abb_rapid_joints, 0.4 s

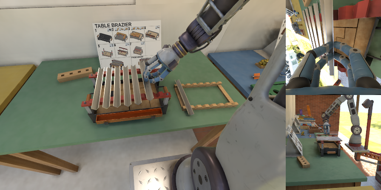R joints 10 12 129 52 62 44, 687 106 176, 0 70 -71, 0 -71 -70, 0, tips 18 -6 147, 18 7 147, -18 7 146, -18 -6 146. Torso joints 355. Base. Camera 308 179 503, 65 -9 -76, -14 -99 0
MoveAbsJ [10.3,11.7,129.5,52.0,61.6,44.4], vmax, fine, tool0;
g_MoveTo 0.0;
Set_thumb [18.4,-5.7,146.5];
Set_index [18.4,6.6,146.6];
Set_middle [-18.4,6.5,145.9];
Set_ring [-18.4,-5.9,145.9];
Set_torso [355.0];
Set_base [0.0,0.0,0.0];

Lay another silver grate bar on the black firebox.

MoveAbsJ [10.1,11.9,129.5,52.3,61.4,44.2], vmax, fine, tool0;
Set_thumb [18.4,8.2,139.6];
Set_index [18.4,-14.0,136.0];
Set_middle [-18.4,-10.9,136.5];
Set_ring [-18.4,11.1,136.9];
Set_base [0.0,0.1,0.0];
